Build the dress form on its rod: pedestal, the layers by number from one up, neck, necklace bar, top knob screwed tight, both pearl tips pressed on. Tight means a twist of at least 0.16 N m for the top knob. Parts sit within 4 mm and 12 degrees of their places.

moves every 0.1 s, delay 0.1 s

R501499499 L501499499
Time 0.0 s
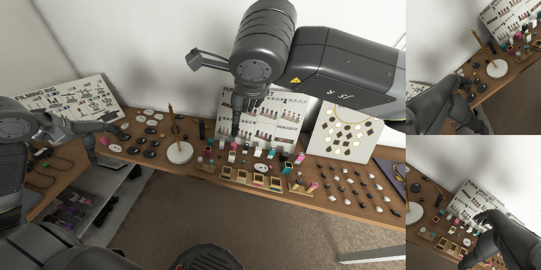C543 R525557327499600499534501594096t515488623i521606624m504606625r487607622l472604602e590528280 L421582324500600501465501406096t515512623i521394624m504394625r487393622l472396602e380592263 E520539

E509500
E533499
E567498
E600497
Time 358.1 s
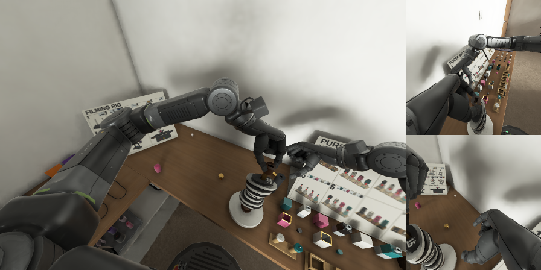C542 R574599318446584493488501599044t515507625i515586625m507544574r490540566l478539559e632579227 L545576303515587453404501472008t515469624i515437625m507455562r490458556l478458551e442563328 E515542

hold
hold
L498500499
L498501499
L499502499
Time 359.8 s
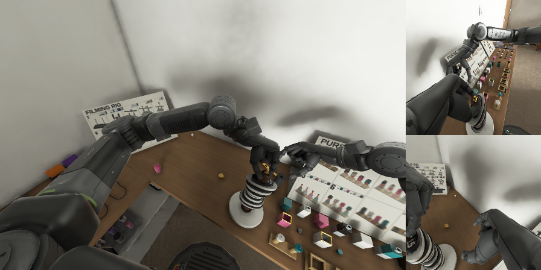C542 R574599318446584493488501599044t515507625i515586625m507544574r490540566l478539559e633579227 L545586303515587453404501472008t515469624i515437625m507455562r490458556l478458551e441569327 E515542

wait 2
Ri500501500
Rt500496500i500506500
Rt500489500i500513500
Rt500484499i500516499
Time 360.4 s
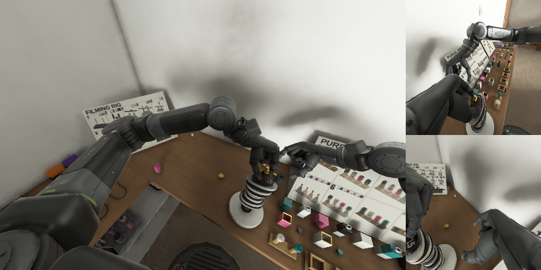C542 R574599318446584493488501599048t515504625i515590626m507544574r490540566l478539559e633579227 L545586302515587453404501472010t515471624i515437625m507455562r490458556l478458551e441569327 E515542

Rt500486498i501512498
Lt503480494i503519493r500499500
hold
Ri500501500
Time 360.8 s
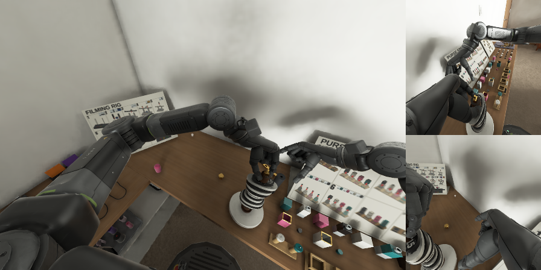C542 R574599318446584493488501599071t515489623i516605624m507544574r490540566l478539559e633579227 L545586302515587453404501472011t515471624i515436625m507455562r490458556l478458551e441569327 E515542

hold
hold
hold
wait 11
R498503502500504498500t500510501i499495501 Lt502489497i502510497
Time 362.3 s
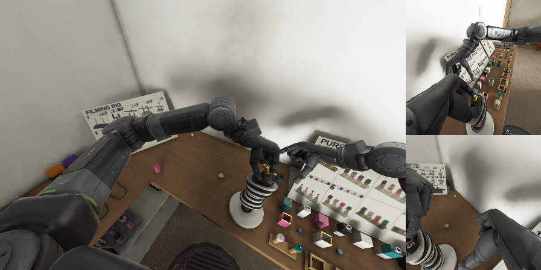C542 R574599318446584493488501599071t515488623i516605624m507544574r490540566l478539559e633579227 L545586302515587453404501472011t515471625i515437625m507455562r490457556l478458551e441569327 E515542

R498508505500508496500t500515501i499490501 Lt500499500i500501500
R497514510500512494500t500515498i500488501 Lt500501500i500499500
R498518513500514493500t500513491i500492499 L499498501t500501500i500499500
R498521515500516492500t501513484i500491491 L496491509t500502500i500498500
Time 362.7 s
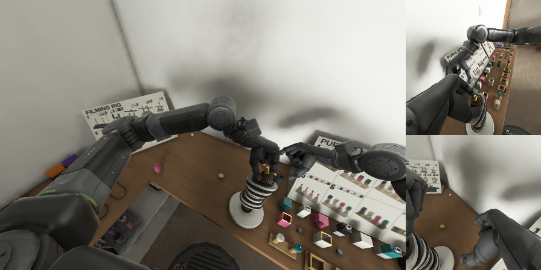C542 R574604322451587500502502600046t515507621i515591626m507544574r490540566l478539559e632581229 L545586303515587453404501472014t515473625i515434626m507455562r490457556l478458551e441569327 E515542

R499522515500517491500i500489484 L492484519t500502500i500498500
R499522516499518491500t501510491i501490484 L484482533499497500500t500506500i500494500m500501504r500502502l500501501e485489500
R499521516498517491500t501511497i502491491 L477487543499493499500i500494500m500501506r500501504l501502506
R500521516498517491500t501507499i502490497 L467497546499488499500m499500507r500503505l500501504
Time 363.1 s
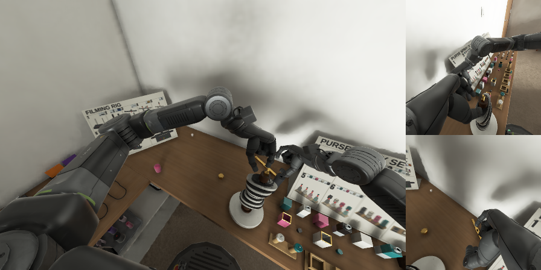C542 R574614329462592509526502597025t517520607i516577608m507544574r490540566l478539559e627587236 L540581314517586453405502469021t515478625i515429626m507456566r490459558l478460553e436566327 E515541

R501522516497517491500t500503499i501493499 L460508542498484499500t500501500m499500506r500501506l500501503
R501522515497517492500i500495500 L454516534498483499500m500500505l500500502
R502521516497517492500i500497500 L452521528498482499500m500501504r500499503
R503522516496517492500 L451523524499482499500m500500502r500500502l501500502
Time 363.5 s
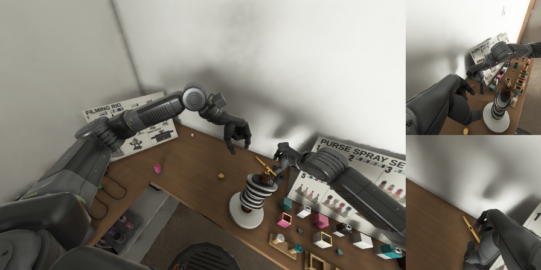C542 R576622335473596512545502589018t517524606i517569608m507544574r490540566l478539559e621594244 L526585328527585455413502451023t515479625i515427626m506456572r490460564l478460556e417570321 E515542

R504523516495517492500t500499500 L453523522499483499500m500500502r500500502e452504474
R505525515495517493500t500504499i501495498m500500499r500500499l500500499 L462519518499487499500m500500501l500500502
R506524514495517493500t500501500i500499499m499500500r500500501l501500500 L474512514499490500500
R507525514495517493500t500504499i500496498m500500499r500500499l501500499 L487506508
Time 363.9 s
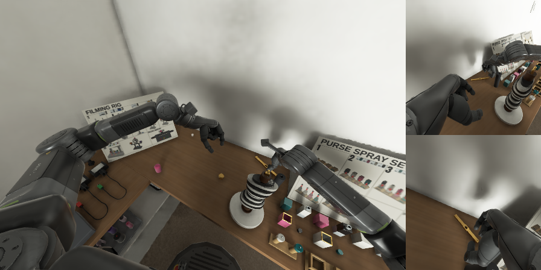C542 R579632341485598510565502576015t517525606i518565607m507544573r490540565l478539559e613599254 L510593336538584460426502433023t515479625i515427626m506457574r490460566l478460558e402571312 E515542

R508525513494517494500t500501501i499502501m500500501r500500501l500500501 Ll501501501
R508525512494517495500l500500501e477504523
R508523511494515495500
R507517509495512496500i500501500
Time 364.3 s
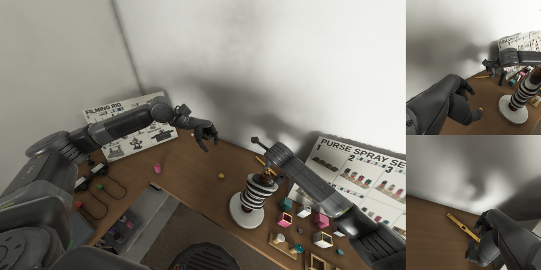C542 R582642347495600504581502559014t517527606i517567608m506544574r490540566l479539560e603601263 L508594338539584461428501431023t515479625i515427626m506457574r490460566l479461560e401571311 E515542

R505512505497508497500
R503505502499504498500
hold
hold
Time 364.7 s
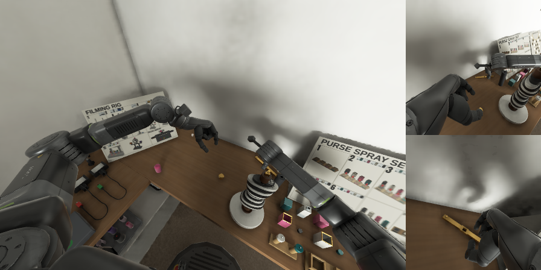C542 R584647349499600500586501550014t517527607i517567607m506544574r490540566l479539560e600602266 L508594338538584461428502431023t515479625i515427626m506457574r490460566l479461560e401571311 E515542

hold
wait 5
R502499500 L502499498
hold
hold
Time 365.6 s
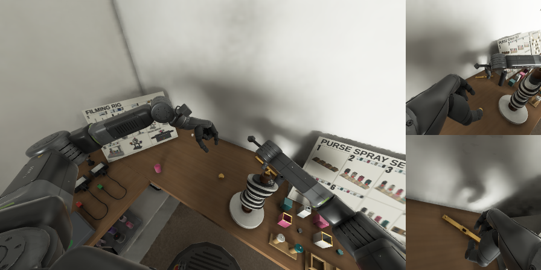C542 R584647349499600500586501551014t517527607i517567607m506544574r490540566l479539560e600601266 L508594338538584461427502431023t515479625i515427626m506457574r490460566l479461560e402571311 E515542

hold
R503506504
R506514510
R506520512
R504521510
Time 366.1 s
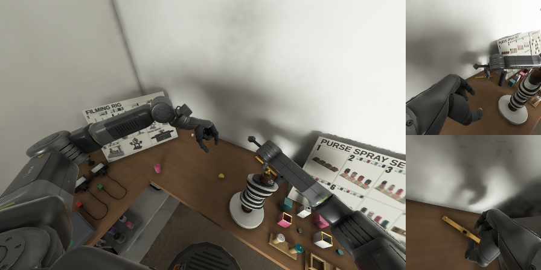C542 R586651352499600500586501551014t517527607i517567607m506544574r490540566l479539560e598602267 L508594338538584461427502431023t515479625i515427626m506457574r490460566l479461560e402571311 E515542

R502520505
R500517501
R499509499
hold
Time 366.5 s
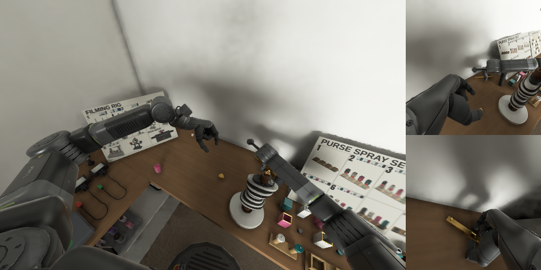C542 R586658354499600500586501551014t517527606i517567607m506544574r490540566l479539560e595604267 L508594338538584461427502431023t515479625i515427626m506457574r490460566l479461560e402571311 E515542

R500501498
hold
Rt501499500i500501501
Rt501505500i500496501
hold
Rt500504500i500496500
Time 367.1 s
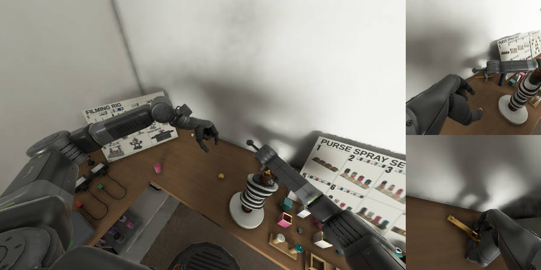C542 R586658354499600501586501551010t518530606i518565607m506544574r490540566l479539560e595604268 L508594338538584461428502431023t515479625i515427626m506457574r490460566l479461560e402571311 E515542

Rt500502500i501495500
hold
Rt500502500i500496501
Ri500501500
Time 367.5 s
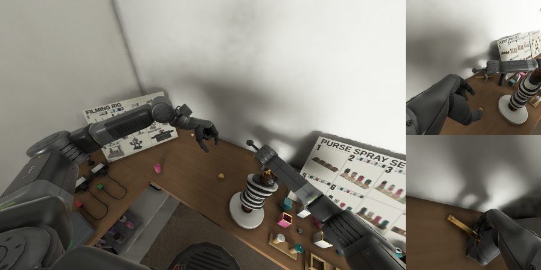C542 R586658354499600501586501551005t517532606i518561607m506544574r490540566l479539560e596604267 L508594338538584461428502431023t515479625i515427626m506457574r490460566l479461560e402571311 E515542

Rt500502499i500497499m500500499r500500499l500500499
R500499499t501505497i501494497m500500497r500500497l500500497
R501494499t501508496i502490496l501500497
R500485497500499501500m500500497r500500497
R497475493500495500500t501510495i502490495m500500497r500500497l501501497e514492496
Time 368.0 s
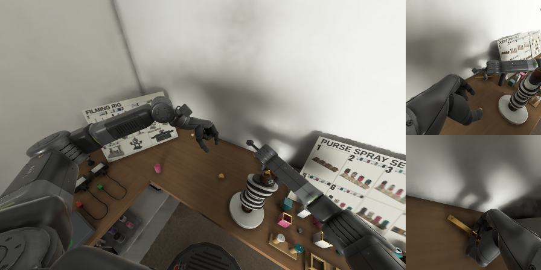C542 R586656353498600500586501551004t518533606i519560607m506544571r490540563l479539557e596603267 L508594338538584461427501431023t515479625i515427626m506457574r490460566l479461560e402571311 E515542

R494466487500490500500t501511495i501489495m500500497r500500497
R491458481500486500500m500500497r500500497l500500498
R490452477500483500500m500500497r500500497l500500498
R491450476500482500500
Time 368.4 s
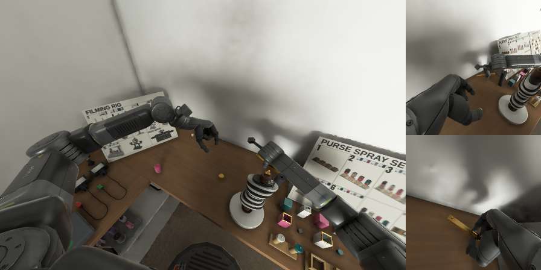C542 R583644348499600500578501563004t518533606i518560608m506544568r490540560l479540554e605600263 L508594338538584461427502431023t515479625i515427626m506457574r490460566l479461560e402571311 E515542

R494449476499482501500m500500497r500501497l500501498e527481487
R498450474499482501500e528479486
R503451473499483500500e528478483
R509452472500483500500i502489494m500501498r500501499l500501499e528477479
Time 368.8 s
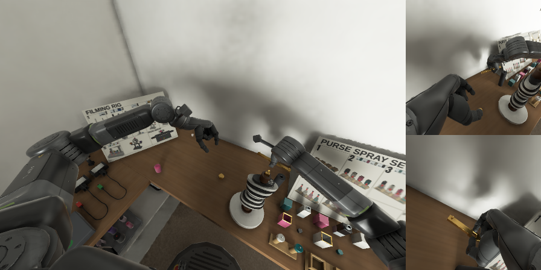C542 R581624339498600500560501580004t518533606i518560608m506544564r490541557l479541552e616592257 L508594338538584461428501431023t515479625i515427626m506457574r490460566l479461560e402571311 E515541

R515452473500483500500
R521455474500483501500
R526458476499484501500r499502499
R532461477499485500500
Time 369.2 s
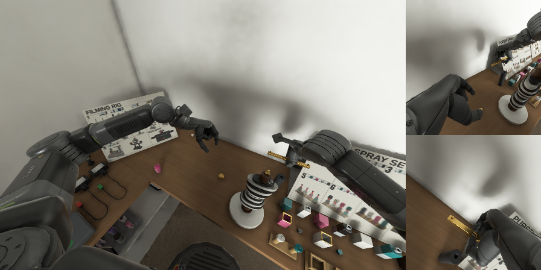C542 R588607328499600500541501591005t518533606i518559608m506545563r490542556l478542551e627582246 L508594338538584461427502431023t515479625i515427626m506457574r490460566l479461560e402571311 E515542

R530466480500487500500
R522472484500490500500
R512480489500493501500
R505489494
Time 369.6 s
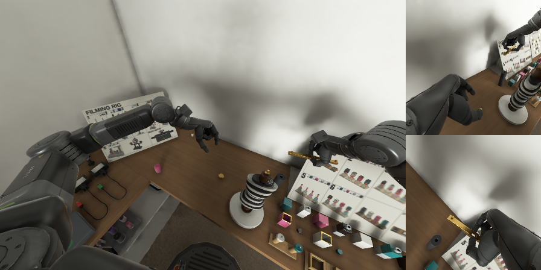C542 R598594321499600499525501597005t518533606i518560608m506545563r490543556l478542551e633574236 L508594338538584461428501431023t515479625i515427626m506457574r490460566l479461560e401571312 E515542

R501496498500499500500
hold
hold
hold
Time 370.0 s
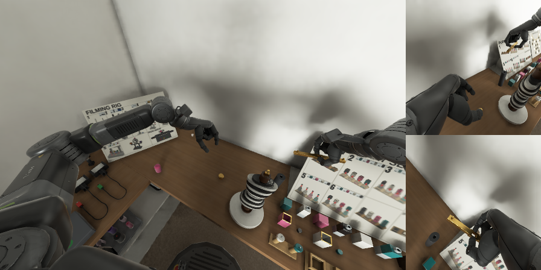C542 R599593321499600499523501597005t518533606i518560608m506545563r490543556l478542551e633574235 L508594338538584461428501431023t515479625i515427626m506457574r490460566l479461560e401571312 E515542

hold
R499499499
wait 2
R499496499 L500496499
R499490499e498495501 L501490499e503501499
R499481499e497489501 L501482499e506498497
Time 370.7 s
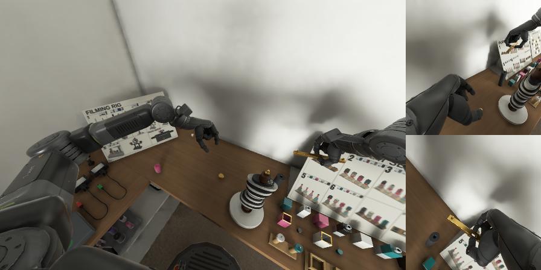C542 R598592321499600499523501597005t518533606i518560608m506545563r490543556l478542551e633574235 L508594338538584461427501431023t515479625i515427626m506457574r490460566l479461560e402572312 E515542

R500473499e495484501 L500474499e506493496
R500470499e495482503 L499471499e506488496
R499471499e496481503 L499471499e505486497
R499475499e497481501 L499475500e504485497
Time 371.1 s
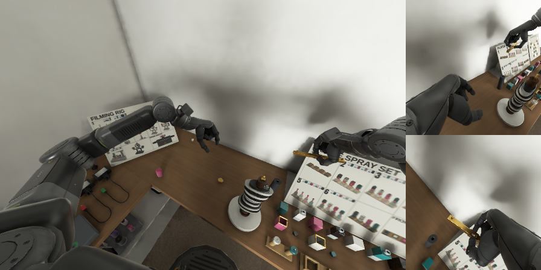C541 R599591323499600499523501597005t518533606i518560608m506545563r490543556l478542551e632577239 L509593340539584461428502431023t515479625i515427626m506457574r490460566l479461560e405578313 E515541

R499477499e497482501 L499477500e504486497
R500477499e497483501 L500477499e504486497
R500477499t500510495i502489493e497483502 L500477499e504487497
R500481499e497485501 L500482499e504489497
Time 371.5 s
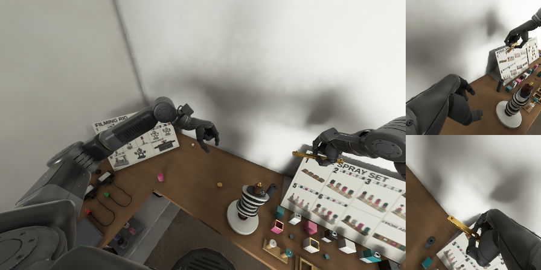C541 R600592324499600499523501597005t518533606i518559608m506545563r490543556l478542551e631579240 L509593342538584461427502431023t515479625i515427626m506457574r490460566l479461560e407581313 E515541

R499488500e497490500 L499489499e504495496
Re497497500 Le502500497
hold
hold
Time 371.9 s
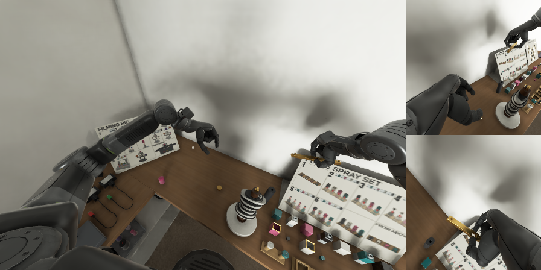C541 R600594325498600499523501597005t518533606i518560608m506545563r490543556l478542551e630582240 L509596342538584461428501431023t515479625i515427626m506457574r490460566l479461560e409585312 E515541

hold
hold
B499501500
B494506500
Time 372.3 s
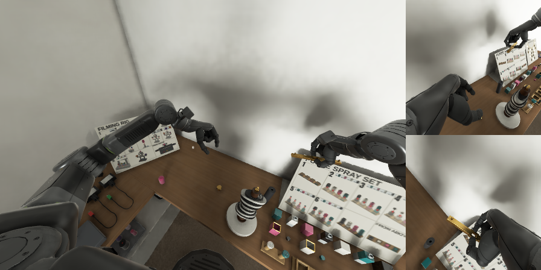C541 R600594325499600499523501597005t518533606i518560608m506545563r490543556l478542551e630582240 L509595342538584461427501431023t515479625i515427626m506457574r490460566l479461560e408585312 E515542

B484514500
B474523499
B465531499
B458537499
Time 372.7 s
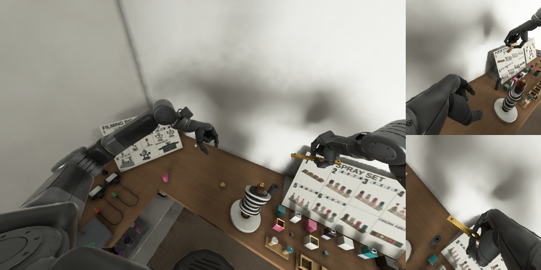C541 R598594324498600499523501597005t518533606i518560608m506545563r490543556l478542551e631581241 L508595341538584461427501431023t515479625i515427626m506457574r490460566l479461560e409585313 E515541

B454541500
B453542500
B454541499
B459537499
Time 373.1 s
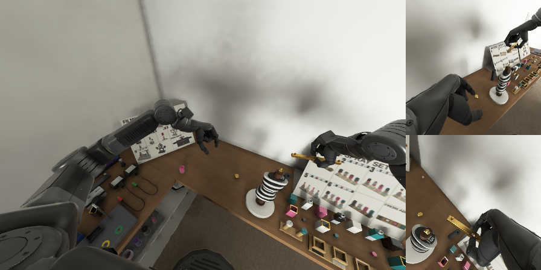C540 R600594325499600499523501597005t518533606i518560608m506545563r490543556l478542551e631582240 L510595342538584461427502431023t515479625i515427626m506457574r490460566l479461560e409585313 E515542

B466531499
B473523500
B484514500
hold
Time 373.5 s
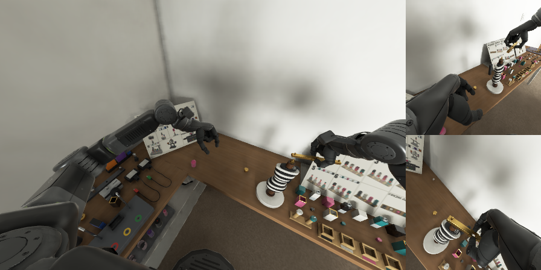C540 R600593325499600500523501597005t518533606i518560608m506545563r490543556l478542551e632582242 L510595342539584462428502431023t515479625i515427626m506457574r490460566l479461560e411585314 E515542

hold
hold
hold
hold
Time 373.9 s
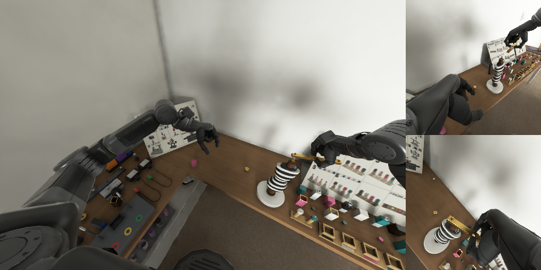C541 R599594324498600499523501597005t518533606i518560608m506545563r490543556l478542551e629582240 L509595342538584461427501431023t515479625i515427626m506457574r490460566l479461560e408585312 E515541

hold
hold
hold
hold
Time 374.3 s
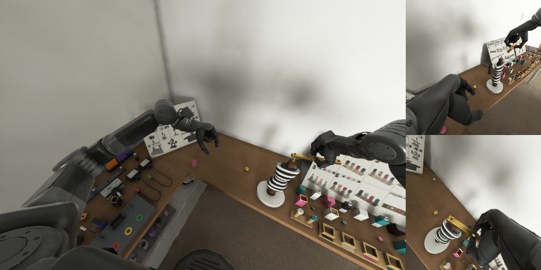C540 R600594325499600499523501597005t518533606i518560608m506545563r490543556l478542551e630582241 L509595342538584461428502431023t515479625i515427626m506457574r490460566l479461560e409585313 E515542

hold
hold
R501504507500503500500
R503510517500506500500
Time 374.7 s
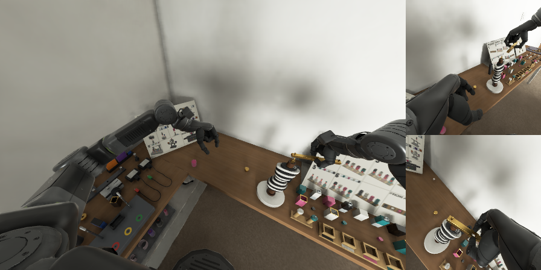C540 R600595327498600499526501597005t518533606i518560608m506545563r490543556l478542551e630582241 L509595342538584461427502431023t515479625i515427626m506457574r490460566l479461560e409585313 E515542

R505517527500508500500
R506519531500509500500
R505516527500508500500
R504512519501506499500
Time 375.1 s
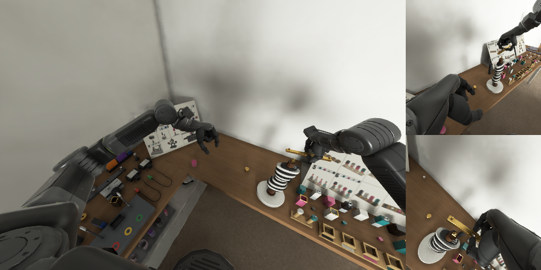C541 R602602337498600498535502594005t518533606i518560608m506545563r490543556l478542551e625586249 L509595342538584461427501431023t515479625i515427626m506457574r490460566l479461560e409585312 E515542

R502506509501504499500
hold
hold
hold
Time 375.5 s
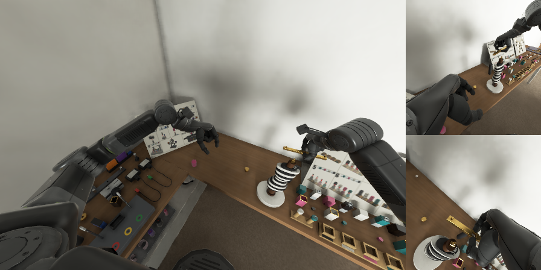C541 R603603339499600499539501592005t518533606i518560608m506545563r490543556l478542551e624587251 L509595342538584461427501431023t515479625i515427626m506457574r490460566l479461560e409585312 E515542

hold
hold
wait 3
R492498495t500510496i503488492
R485499492
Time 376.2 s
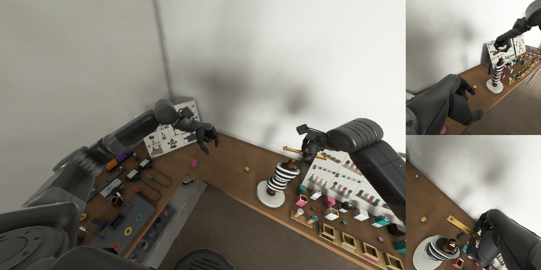C541 R601603338499600499538501592005t517533606i520559608m506545563r490543556l478542551e624587250 L509595342538584461427501431023t515479625i515427626m506457574r490460566l479461560e408585312 E515542

R479500490
R478500490
R482501491
R488502494
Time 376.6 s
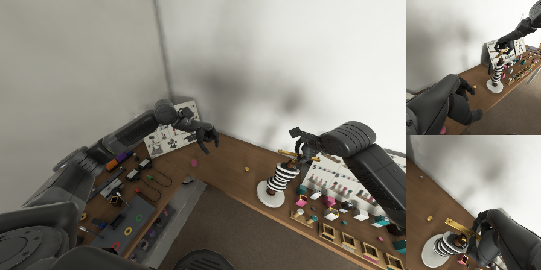C541 R595604335499600500539501592004t517533607i521559608m506545563r490543556l478542551e623589251 L509595342538584461427501431023t515479625i515427626m506457574r490460566l479461560e409585312 E515542

R494505497
R498507499
R500507499
R501505499
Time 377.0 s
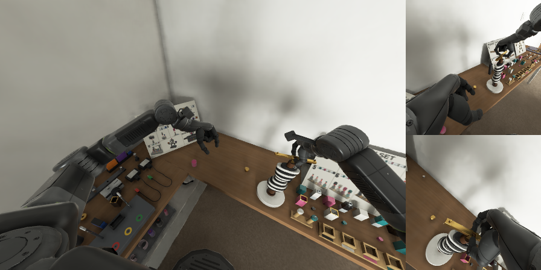C541 R593607335499600499539501592004t517533607i521559608m506545563r490543556l478542551e622590250 L509595342538584461427501431023t515479625i515427626m506457574r490460566l479461560e409585312 E515542

hold
hold
R499499499
Rt502510495i499489493
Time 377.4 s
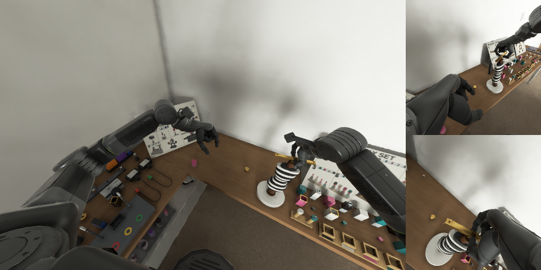C541 R594608335499600499539501592004t517533607i521559608m506545563r490543556l478542551e622590250 L509595342538584461427501431023t515479625i515427626m506457574r490460566l479461560e409585312 E515542

hold
hold
R499499499
R498499499500499500500
